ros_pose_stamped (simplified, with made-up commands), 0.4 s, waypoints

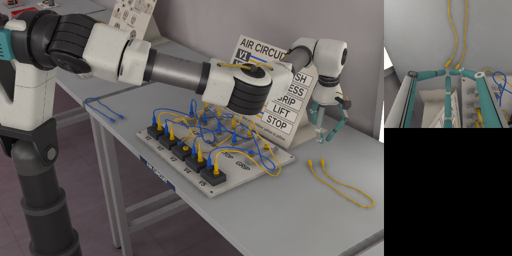R 551 -644 92, 13 5 -99, -39 92 0, 9, tips 0 -13 198, 9 5 198, -9 6 197. Base. Camera -827 -933 902, 77 42 -48, 44 -90 -7
pose: {position: {x: 0.5511, y: -0.6440, z: 0.0923}, orientation: {x: -0.197, y: 0.978, z: 0.014, w: 0.068}}
gripper: {position: 0.0095}
thumb: {thumb_x: 0.0000, thumb_y: -0.0128, thumb_z: 0.1978}
index: {index_x: 0.0086, index_y: 0.0048, index_z: 0.1976}
middle: {middle_x: -0.0093, middle_y: 0.0055, middle_z: 0.1974}
base: {forward: 0.0000, left: 0.0000, turn_left: 0.000}

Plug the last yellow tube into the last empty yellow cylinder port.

pose: {position: {x: 0.5557, y: -0.6419, z: 0.0051}, orientation: {x: -0.167, y: 0.984, z: 0.011, w: 0.069}}
gripper: {position: 0.0150}
thumb: {thumb_x: 0.0000, thumb_y: -0.0144, thumb_z: 0.1996}
index: {index_x: 0.0126, index_y: 0.0074, index_z: 0.1994}
middle: {middle_x: -0.0122, middle_y: 0.0071, middle_z: 0.1993}
base: {forward: 0.0000, left: -0.0001, turn_left: 0.000}
